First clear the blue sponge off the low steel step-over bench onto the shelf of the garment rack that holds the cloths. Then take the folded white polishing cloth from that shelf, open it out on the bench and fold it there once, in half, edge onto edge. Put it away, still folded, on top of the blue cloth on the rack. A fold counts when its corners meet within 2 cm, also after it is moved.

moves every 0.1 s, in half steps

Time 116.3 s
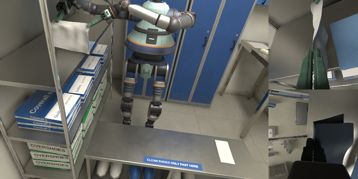C535 R399584520491546411504589545002e431586633 L444583513416552488508535593002e564571515

L502500499500500500500
hold
L500500500
hold
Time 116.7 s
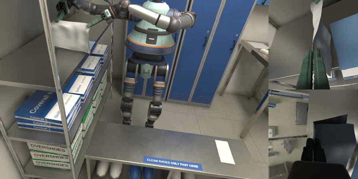C535 R399584520491546411504589545002e431586633 L444583512416552488508534594002e564571515

hold
hold
hold
hold
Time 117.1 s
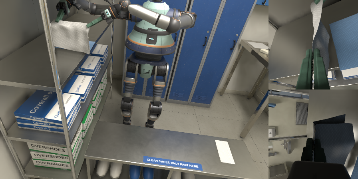C535 R399584520491546411504589545002e431586633 L444583513416552488508534594002e564571515

hold
hold
hold
hold
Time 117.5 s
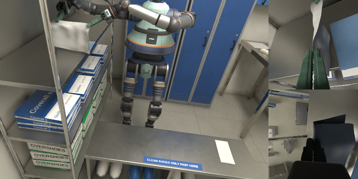C535 R399584520491546411504589545002e431586633 L444583513416552488508534594002e564571515

hold
hold
hold
hold
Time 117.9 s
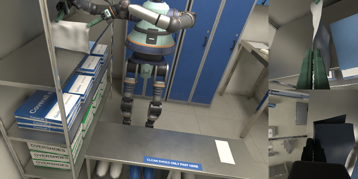C535 R399584520491546411504589545002e431586633 L444583513416552488508534594002e564571515

hold
hold
R499502498 L499502498e502490499
R497504497502500499500 L499504496498500501500e502496499
R495510493504500499500 L495510493496500501500e500504500
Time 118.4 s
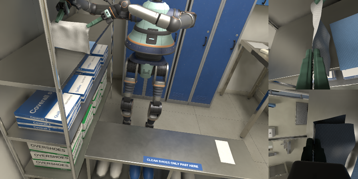C535 R399585520491546412504589546002e430586633 L444584512416552488508535593002e564570515

R494518490506500500500 L493518492496502501500
R493524494508500499500 L494524496496502501500
R496526501510500498500 L496526501
R501524513511500500500 L501526513498500501500
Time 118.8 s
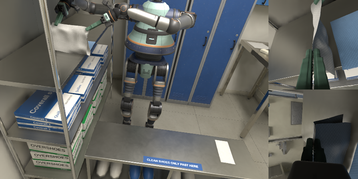C535 R397589519492551415505586551002e429584631 L443589511415551487508537592002e564573514

R503522525511500500500 L502522527
R503516535510500498500 L504518537
R504514542508500499500 L504516542
R505514545506500500500 L504512543
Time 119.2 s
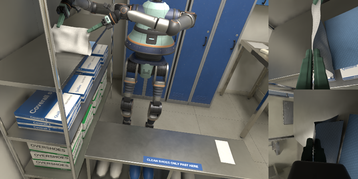C535 R398593526492557418505582557002e432584635 L444593519415551487508538592002e564575514

R505512545506500500500e525516525 L505512545
R504512542506500498500e521514520 L505514545e496490500
R501514536506500498500 L503514540500502500500e501468502
R501512525504500500500e513502510 L501510525e501468502
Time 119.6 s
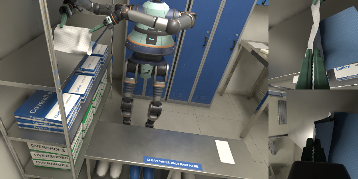C535 R399596535492561421506579560002e437587640 L445596528415551487509538592002e564572515

R501506513 L501504513e503478501
R502502506502500499500
hold
L500500500
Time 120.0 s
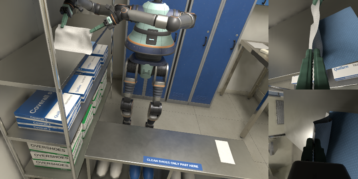C535 R399597537492562422506579562002e438587641 L445596530415551488509538592002e564569515

R499500498
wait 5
R501500502 L499500503
R500502504502500499500 L499500509503502501500
R501504508504500500500 L502502521507506502500
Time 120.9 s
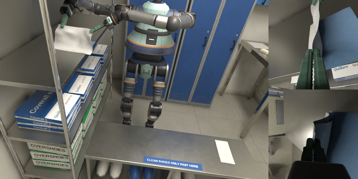C535 R399597537493562422506578562002e438587641 L445597531415551489510537592002e564570515

R501506514506500500500 L504506531510510503500
R504512520508500499500 L503514535510512504500
R503520525511500500500 L504522537510514504500
R503530529513500499500 L503530535508514503500
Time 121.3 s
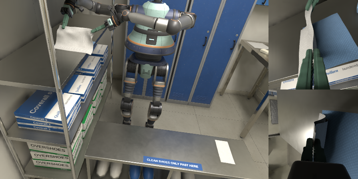C535 R400600541493567426506574567002e439586642 L445599538413549500517530594002e565574514

R502536532514500499500 L502538533506512504500
R502540533516500498500 L502542533503510507500
R504542533516500498500 L504544531499508509500
R504542531516500498500 L504544531497508508500
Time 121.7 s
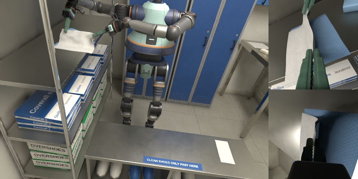C535 R400609548494575434507566575002e442584645 L446608546411544508523529593002e566583513

R503540529517500500500 L503540529496506506500
R502538527517500500500 L501538525494506507500
R503534523518500497500 L503534525491506506500
R501530519516500498500 L503528518490504506500
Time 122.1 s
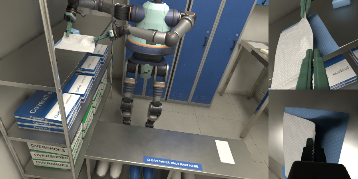C535 R401617554494583444508556583002e443581646 L447617551409540510525535590002e566592515

R501526514513500499500 L501522514491502506500
R502516510508500499500 L502514510494502502500
R500508506 L500508504496500501500
R499504503502500499500 L498504501498500501500
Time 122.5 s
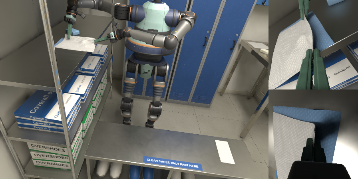C535 R401621557495586450508550586002e443579646 L447620554408538509525540588002e567597516

L500502500
hold
hold
L501500502500500500518e498492501
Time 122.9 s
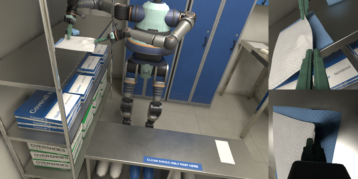C535 R401621557495587450508550586002e443579646 L447620554408538509525540588002e567598516

Re499506498 L501500504500500500538
L511498506
L525494503
L551482493
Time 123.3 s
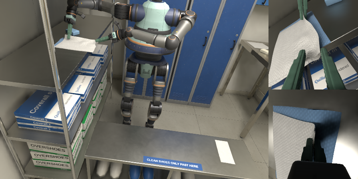C535 R401621557495587450508550586002e443580646 L451619554408538509525540588034e569597516

L572470480502498499518
L569464462513494499500
L555462444523492497509e567472467
L538462433529488497500e556466473
